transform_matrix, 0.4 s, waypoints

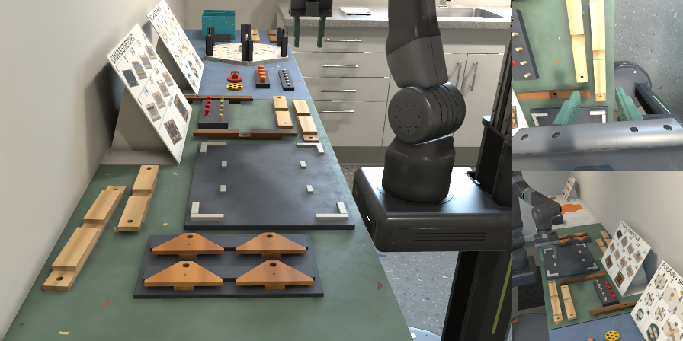R 253 -434 1089, 0 1 -100, -100 -3 0, 53. Base. Camera 477 1069 1396, -5 -91 -42, -100 5 2
matrix: 0.026 -1.000 0.004 0.253 -1.000 -0.026 0.012 -0.434 -0.012 -0.005 -1.000 1.089; gripper: 0.053
base: 0.000 0.000 0.000

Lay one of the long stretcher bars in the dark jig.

matrix: -0.037 -0.999 -0.003 0.244 -0.999 0.037 0.000 -0.459 0.000 0.003 -1.000 0.931
